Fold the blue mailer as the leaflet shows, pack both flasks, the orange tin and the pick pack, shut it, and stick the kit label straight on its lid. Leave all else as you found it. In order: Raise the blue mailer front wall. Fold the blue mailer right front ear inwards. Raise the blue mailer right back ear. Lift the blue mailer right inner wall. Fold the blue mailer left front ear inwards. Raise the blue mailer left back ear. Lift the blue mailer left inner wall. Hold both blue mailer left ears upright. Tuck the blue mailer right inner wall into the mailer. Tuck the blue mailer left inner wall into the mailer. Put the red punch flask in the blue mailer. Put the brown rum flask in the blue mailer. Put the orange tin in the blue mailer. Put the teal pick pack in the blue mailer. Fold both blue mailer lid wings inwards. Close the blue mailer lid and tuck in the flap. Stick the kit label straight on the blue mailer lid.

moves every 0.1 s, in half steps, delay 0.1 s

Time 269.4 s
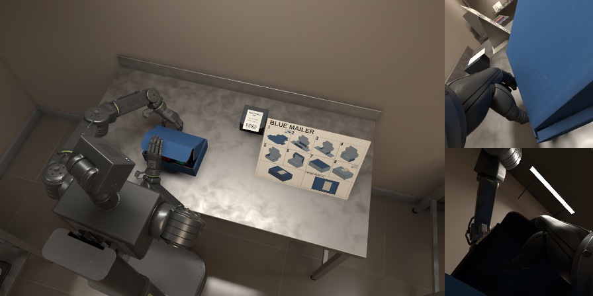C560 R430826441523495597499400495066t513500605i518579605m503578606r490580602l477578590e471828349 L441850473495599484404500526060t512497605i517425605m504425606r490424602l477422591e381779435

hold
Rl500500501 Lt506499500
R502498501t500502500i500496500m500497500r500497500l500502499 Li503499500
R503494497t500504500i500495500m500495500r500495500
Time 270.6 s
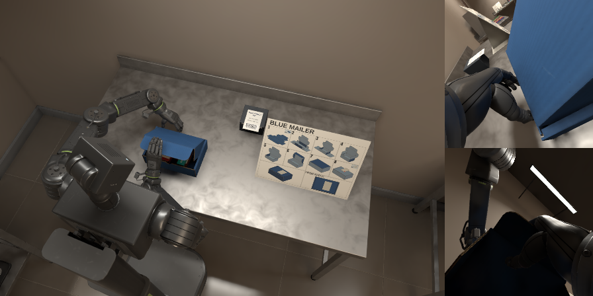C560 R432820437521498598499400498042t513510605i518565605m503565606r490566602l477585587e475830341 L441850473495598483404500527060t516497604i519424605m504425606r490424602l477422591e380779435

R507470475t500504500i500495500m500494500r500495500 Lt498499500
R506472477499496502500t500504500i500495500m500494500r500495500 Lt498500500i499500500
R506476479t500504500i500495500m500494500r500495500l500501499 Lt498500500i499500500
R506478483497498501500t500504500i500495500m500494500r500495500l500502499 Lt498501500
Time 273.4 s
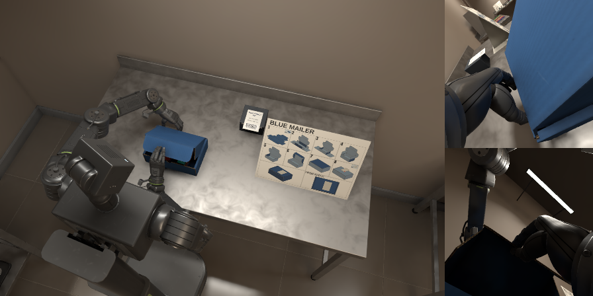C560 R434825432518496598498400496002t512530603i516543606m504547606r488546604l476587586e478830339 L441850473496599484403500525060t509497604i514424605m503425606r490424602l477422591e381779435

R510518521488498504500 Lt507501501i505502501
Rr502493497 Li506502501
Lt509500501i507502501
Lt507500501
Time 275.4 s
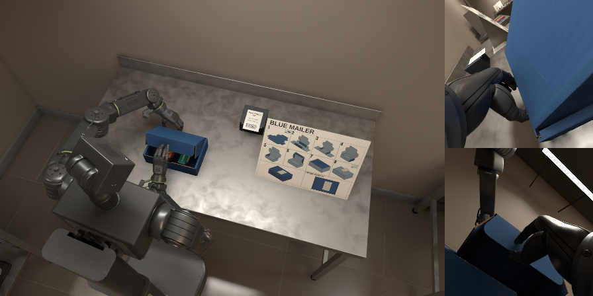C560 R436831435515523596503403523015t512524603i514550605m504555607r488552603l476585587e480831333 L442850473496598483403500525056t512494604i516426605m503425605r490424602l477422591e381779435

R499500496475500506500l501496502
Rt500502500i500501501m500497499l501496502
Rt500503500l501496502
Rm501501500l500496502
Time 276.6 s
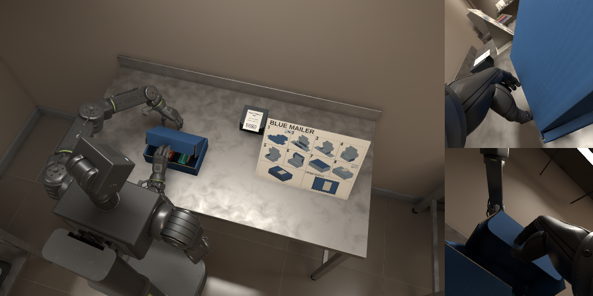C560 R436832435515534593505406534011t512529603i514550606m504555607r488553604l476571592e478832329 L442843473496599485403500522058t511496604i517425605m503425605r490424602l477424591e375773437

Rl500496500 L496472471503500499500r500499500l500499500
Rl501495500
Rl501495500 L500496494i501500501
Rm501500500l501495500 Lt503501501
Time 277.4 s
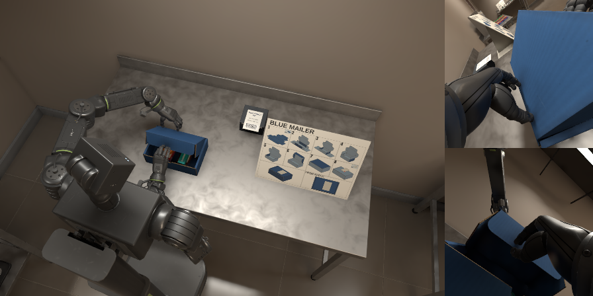C560 R436832435515534593505406534011t512529603i514550606m504555607r488553603l477559591e478832329 L442839470497599486403500522061t512497605i518425606m503424605r490424602l477423591e370770438

Rl500497500
Lt503500500
R500498500m499499500 L499498496i501500499
L501496492502500501500
R501496498498498499500 L501492485t504500500
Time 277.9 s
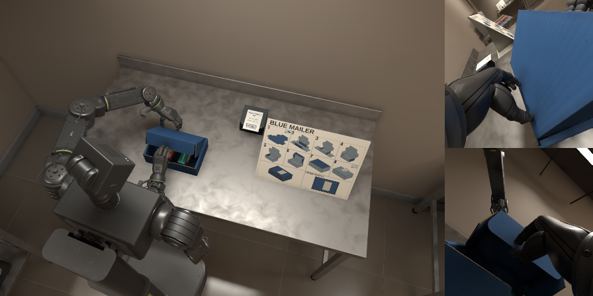C560 R436832435515534593505406534011t512529603i514550606m504555607r488553603l477556591e478832329 L442839469497599486403500523061t512497605i518424605m503424605r490424602l477423591e369770438

R501490492 L499488478504500499500
R501494485493496502500 L497486473
R499510480486498503500 L494488470503500499500t504499500
R495528479482498504500 L493492468503500499500i501500501
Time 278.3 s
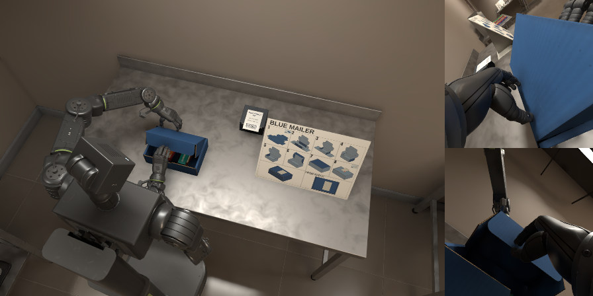C560 R436831433513536592505407536010t512529603i514550606m503553606r488553603l477556591e478832326 L442837467497599488403500522061t513498605i518424605m503424605r490424602l477423591e365767438

R494542481482500504500m501501500 L493494468503500499500
R497540486484500503500 L493496472503500499500
R499526491 L494500481t503499500
L498500489i501501500
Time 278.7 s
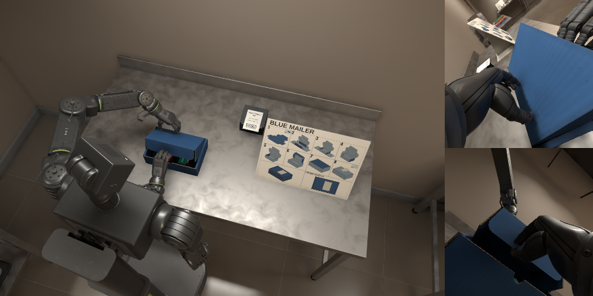C560 R435838430512546588507411546010t512529603i514550606m504553606r488553603l477556591e477832323 L441836462498599490403500522061t513497604i517424606m503424605r490424602l477423591e361766437

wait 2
Rm500502501
Lt502499500i501501500
R504500495493498502500 L498500489500498500500
R506500489484496503500m499502501 L498498482500496500500
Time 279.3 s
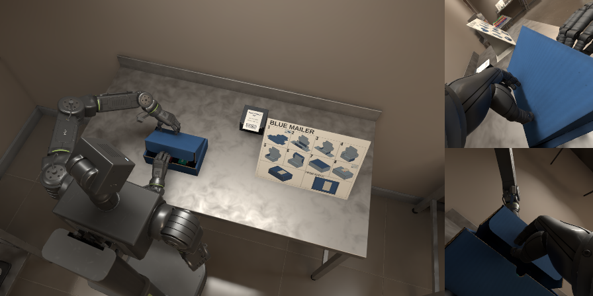C560 R435838430512547587507412547010t512529603i514550606m504553606r488553603l477556591e477832322 L441836462498599490403500522061t513497604i518424605m503424605r490424602l477423591e361766437

R505506487478494503500 L497500480i501501500
R502514488475496504500 L496504477502498501500
R500526489476498502500 L496510477i501501500
R499530491480500503500 L494512476
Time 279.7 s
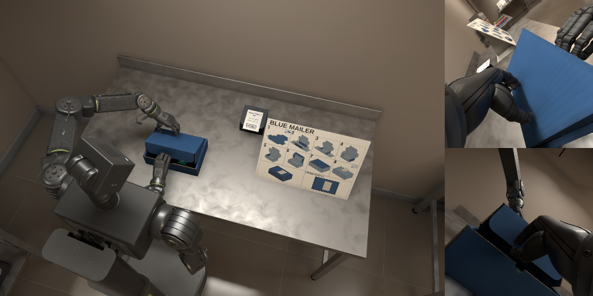C560 R436840428509558581507419558010t512529603i514550606m503553606r488553603l477556591e475832318 L440836459498600491402500521060t512497604i517425605m503424605r490424602l477423591e359765437

R498524493487500502500m500503502 L493512474502500501500e490498498
R498512493 L491512471t503500501e486496497
R497502486m501504501 L491514467503500499500t504500501e486496497
R494494475 L490518462503500499500i502501501e484498496
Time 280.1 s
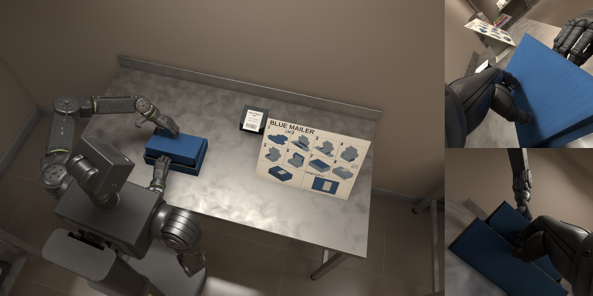C560 R435844427509564576507423564009t512529603i514550606m503551607r488553603l477556591e475831316 L439837456498600492402500520060t511497604i517424605m503424605r490424602l477423591e356764437

R494482457m500506501 L489522460t505500500e486498497
R499470444m500507502 L489526460502500501500t506499500i503501500
R528458442493496502500t500499501i501502500m500503500r501501500 L491522467504500499500i502501500
R561450450485488501500t500497501i502505500m500500498r501504499l500501500 L493520474
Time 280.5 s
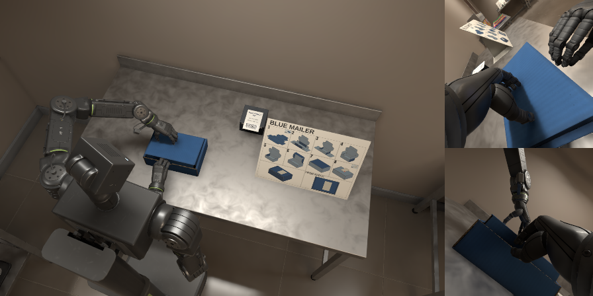C560 R435842421509564576507423564012t512529603i514550606m504557608r488553603l477556591e475831312 L438840451499600493402500520061t514497605i518425606m503424605r490424602l477423591e355763436

R587444459480482501500t500497501m500498498r501503499e605478468 L495520479
R593442466478480501500t501497501i502503500r501501499e631468490 L497520484i499501500
R575450476483478500500m499498500 L498516489t499500500i498500500
R553460488485476499500i501500500l500500501 Lt497500500i498499500m501500501
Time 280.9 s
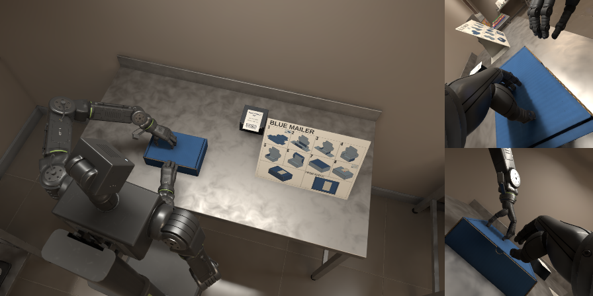C560 R448832413501573569501431573017t512525605i517555605m504556606r489556602l477557591e496826306 L437843447499600495402500520059t516497605i519425606m502425604r490424602l477423591e353764436

R534470495489474500500t500499500
R528472500491472501500 L497504497t497500500
R529474502492468499500 L497490497t497500500m502500502
R533476503494466498500 L499468497m502500502
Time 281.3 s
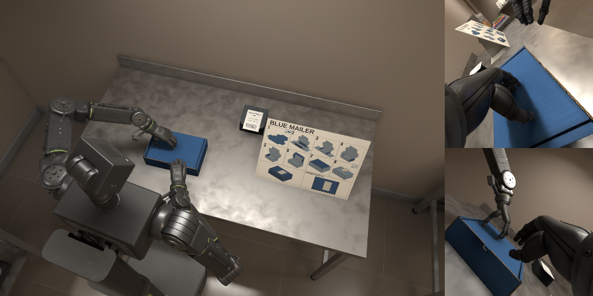C560 R454827412491577563489436576018t513524605i517555605m503555606r489556602l477557592e513818311 L437843447500600495402501520060t513497605i517424606m502424604r490424602l477423591e353764436

R526482503496474499500 L499442497t499500500
L501426498t501500500
L499440497t501500500m499500499
hold
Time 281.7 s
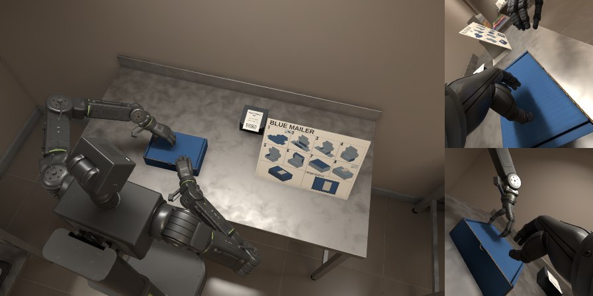C560 R458825412483579559478438576018t513524605i517555605m503555606r489556602l477557592e522812314 L437834447499600495402500520060t512497605i517424606m504424606r490424602l477423591e350758436

L499488497
hold
hold
hold
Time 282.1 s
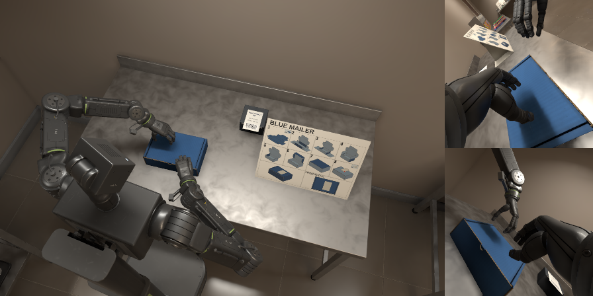C560 R458825412483579559478438576018t513524605i517555605m503555606r489556602l477557592e522812314 L437832447499600495402500520060t513497605i517424606m503424605r490424602l477423591e350758436

R522498510502504501500 L487492523502490501500t500495500i500504500m500505500r500505500l500505501e494486500
R547496523502510501500 L474482552504478501500t500490500i500509500m500511500r500511500l500510501
R580494544504518499500 L458472591504462499500t500489500i500511500m500511500r500511500l500506500
R601492556506522500500 L447464615504452499500t500495500i500502500m500501500r500505500l500503500
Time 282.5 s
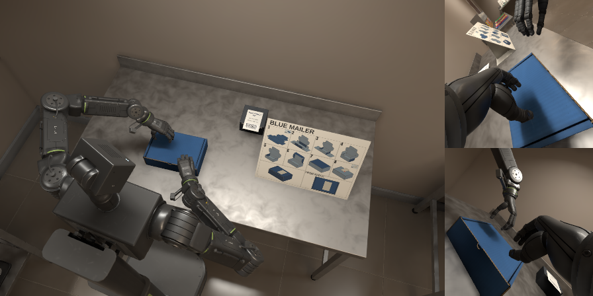C560 R461825414484578560480438576018t513524605i517555605m503555606r489556602l477557592e523811314 L435831450499600495401500515051t513492605i517429606m503430605r490429602l477429592e349756435

R615492563509526499500e512480507 L438460629506446500500t501482497i500508499m500504499r500503500l500503500
R619492565509526499500 L437458632506446500500t500498500i500503500m500502500
R621490565509528499500 L445462616506452500500t500491498i500508499m500506499
R623492566509528499500 L456470592506460500500t499507501i500499500m500501500
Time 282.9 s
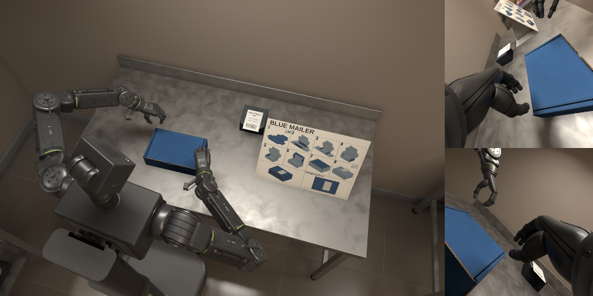C560 R482823426494576565491435575018t513524605i517555605m503555606r489556602l477557592e527808316 L424824474500600498402500482030t513480604i517438605m503436605r490436602l477434592e344752433

R622490568511528500500 L473482556m500499500
R622492568511528500500 L487490525504488501500t500506501
R622490568509528499500
R621492565509528499500
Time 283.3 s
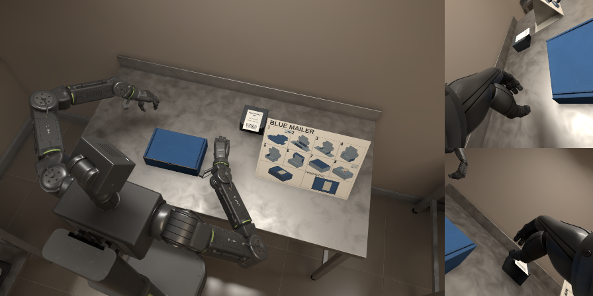C560 R503822439504572569503431572018t513524605i517555605m503555606r489556602l477557592e526809321 L419821483500600500405500469035t512484604i517437605m503436605r490436602l477434592e343751433

R623492566509528499500e493506555
R619492565509526499500
R603492557507524498500
R582492545507520498500
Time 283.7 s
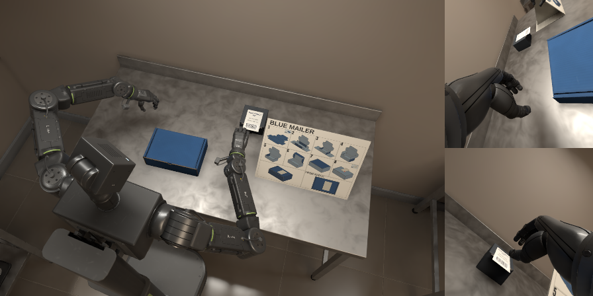C560 R524820451515569571514427567018t513524605i517555605m503555606r489556602l477557592e525809330 L419821483500600501405500468036t513485605i517437605m503436605r490436602l477434592e343751433

R548494526
R521496512 L499498497
hold
hold
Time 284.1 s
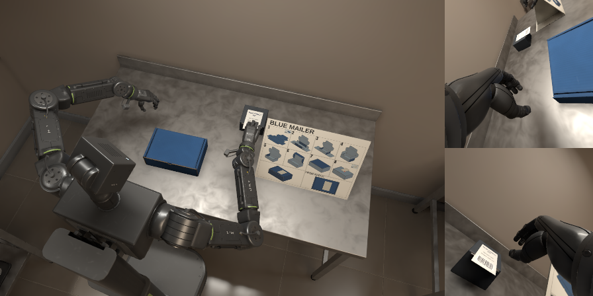C560 R533820456520567572518426564018t513524605i517555605m503555606r489556602l477557592e523810334 L419821483500600501405500468036t513485605i517437605m503436605r490436602l477434592e343751433

R501500498
hold
Rt500499500i501502500
Rt500492501i501510502m500506501r500495498l501499499
Rt500480502i501520502m501517502r501485487l503489495
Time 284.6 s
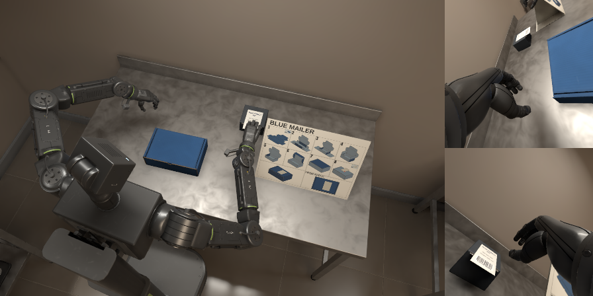C560 R533820456520567572518426564022t513522605i518558606m503556606r489554602l477556592e523810334 L419821483500600501405500468036t513485605i517437605m503436605r490436602l477434592e343751433

Rt500471499i502528499m502527500r502477469l506477481
Rt500474497i502521497m502527498r502484461l505478466
Ri501514497m501518498l502490467
Rr500501488
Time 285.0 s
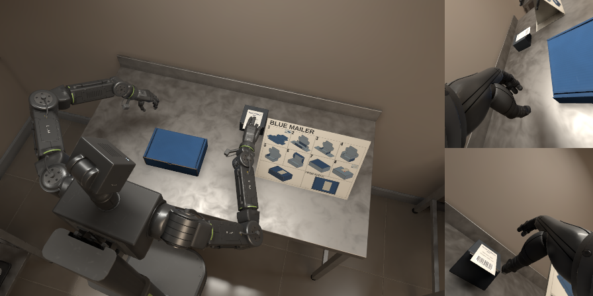C560 R533820456520567572518426564080t513491604i520587605m505587606r492532562l483531558e523810334 L419821483500600501405500468036t513485605i517437605m503436605r490436602l477434592e343751433

Rr500501497l500501494
Rr500501496l500500497
R500508500504500499500t500510501i500492501m500495499l500500498
R500528506511500498500t500515501i500486501m500489499
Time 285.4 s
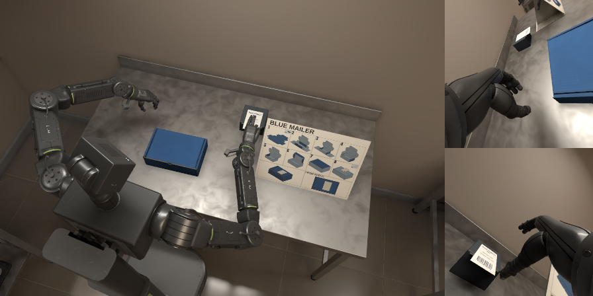C560 R533820456520566572518425564080t513492604i520587605m505588605r492534556l482532551e523811334 L419821483500600501405500468036t513485605i517437605m503436605r490436602l477434592e343751433

R500554513521500495500t500514501i500487501m500489500
R502580518529502491500t500512500i500489500m500487500
R504602518531502490500t500513500i500489500m501488500
R501612520527502491500t500512500i500490500m501488500
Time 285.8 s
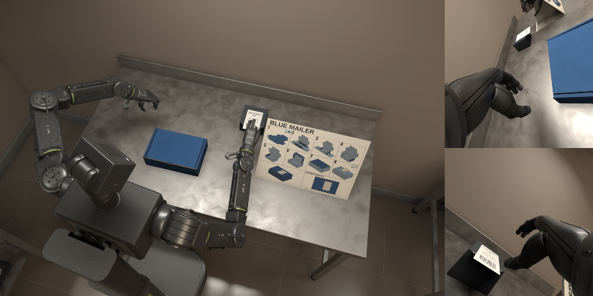C560 R535830459523554581514416552048t513510605i520570606m505571605r492534556l482533550e500824341 L419821483500600501405500468036t513485605i517437605m503436605r490436602l477434592e343751433

R495598526522502493500t500505500m500489500
R496564535517502495500t500503500i500495500m500495500
R504534542t500500499i500498500m499500500
R510516542t501510498i500494499m500496499r500500499l500500499
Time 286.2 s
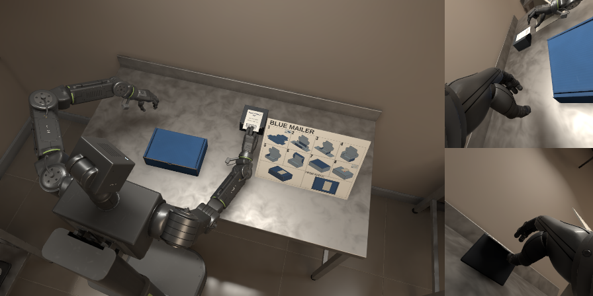C560 R534844465525544586512410542033t513516604i520562606m505563605r492534556l482533550e485822358 L419821484500600501405500468036t513485605i517437605m503436605r490436602l477434592e343751433

R512508538t500501500i500498500m500498500r500501500l501500500
R510504531500500500500t500505499i500496499m500497499
R507502522t500497501i500501500m500500501r500500501l500500501
R505498510
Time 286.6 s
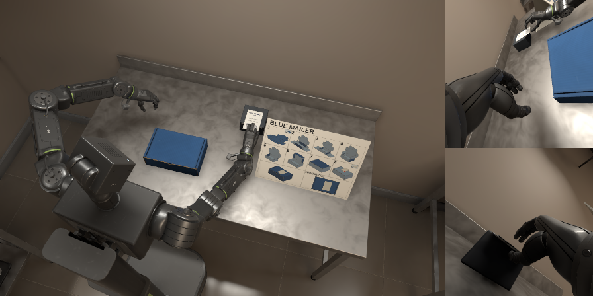C560 R536845471525543587512410542026t513521604i520559605m505560605r492534556l483533550e489816366 L419821483500600501405500468036t513485605i517437605m503436605r490436602l477434592e343751433

Rt500497501
Rl500500499
Rr500500499
hold
Rt500504500i500498500m500496500
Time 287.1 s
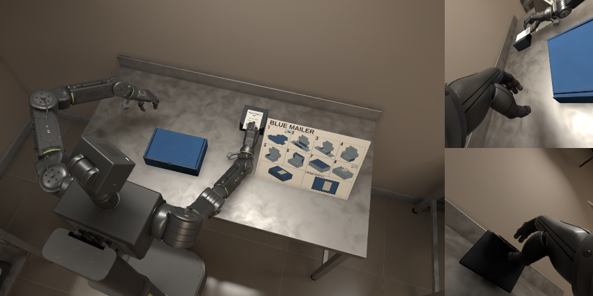C560 R536845472525544586512410542030t513518605i520560605m505560606r492534555l482533550e490816367 L419821483500600501405500468036t513485605i517437605m503436605r490436602l477434592e343751433

Rt500506500i500496500m500494500
Rt500506500i500496500m500494500
Rt500505500i500496500m500494500
Rt500504500i500496500m500494500
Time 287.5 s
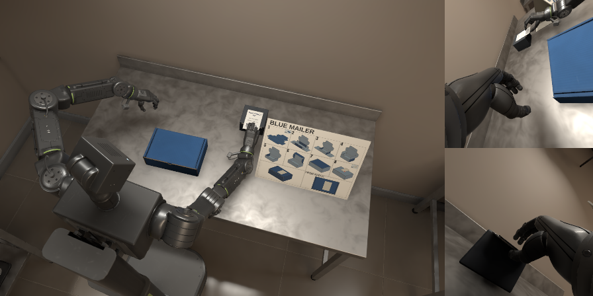C560 R536845472525544586512410542018t513524605i520556605m505553606r492534555l482533550e490816367 L419821483500600500405500468036t513485605i517437605m503436605r490436602l477434592e343751433

Rt500505500i500496500m500494499
Rt500505500i500495500m500494499
Rt500505500i500495500m500494500
Rt500505500i500495500m500495500
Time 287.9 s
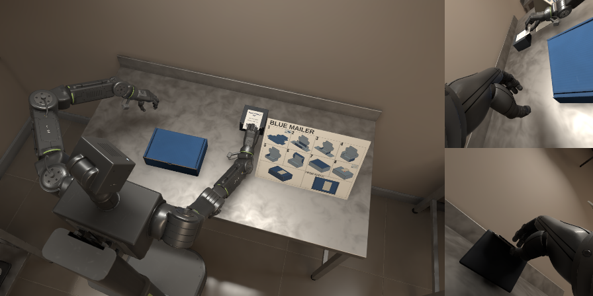C560 R536845472525544586512410542005t513530605i520550605m505546605r492534555l482533550e490816367 L419821483500600501405500468036t513485605i517437605m503436605r490436602l477434592e343751433

Rt500505500i500495500m500496500
Ri500495500m500499500
Rt500500499i500495500e513498498
Rt500507498i499498499m500496498e522500491
